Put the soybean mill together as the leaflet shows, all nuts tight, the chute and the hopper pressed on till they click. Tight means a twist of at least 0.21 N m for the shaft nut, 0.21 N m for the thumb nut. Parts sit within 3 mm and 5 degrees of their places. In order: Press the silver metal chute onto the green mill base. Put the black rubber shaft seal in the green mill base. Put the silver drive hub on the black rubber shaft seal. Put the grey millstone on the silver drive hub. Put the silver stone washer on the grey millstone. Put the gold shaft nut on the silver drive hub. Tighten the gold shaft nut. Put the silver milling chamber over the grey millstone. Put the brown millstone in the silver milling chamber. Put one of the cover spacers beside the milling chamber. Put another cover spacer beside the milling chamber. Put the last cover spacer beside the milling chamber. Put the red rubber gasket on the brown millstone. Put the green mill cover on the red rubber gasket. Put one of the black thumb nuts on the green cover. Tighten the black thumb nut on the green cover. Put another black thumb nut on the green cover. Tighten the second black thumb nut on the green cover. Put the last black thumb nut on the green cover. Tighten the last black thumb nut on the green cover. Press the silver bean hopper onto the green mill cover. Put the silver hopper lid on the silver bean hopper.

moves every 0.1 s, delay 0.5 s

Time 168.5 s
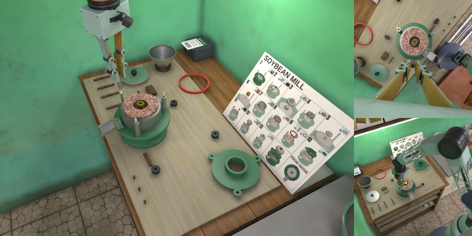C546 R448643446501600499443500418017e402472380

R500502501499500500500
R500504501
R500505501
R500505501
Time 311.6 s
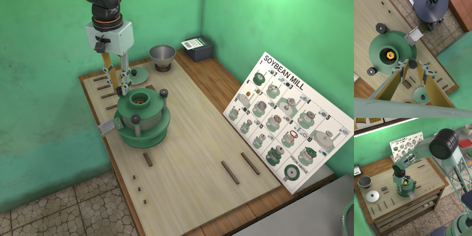C546 R448659447500600500409500541039e408479389

hold
R500500500500483500500
R500500500500466500500
R500500500500459500500
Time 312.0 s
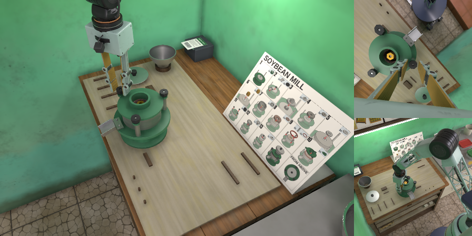C546 R448659447500600500409500542040e408479389

R500500500500460500500
R500500500500460500500
R500500500500459500500
R500500500500458500500
R500501500500458500500
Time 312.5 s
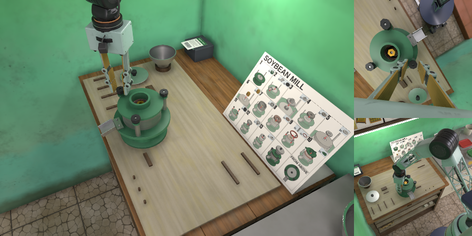C546 R448659447500600500402500519040e408479389

R500500500500458500500
R500500500500459500500
R500500499500459500500
R500500500500458500500
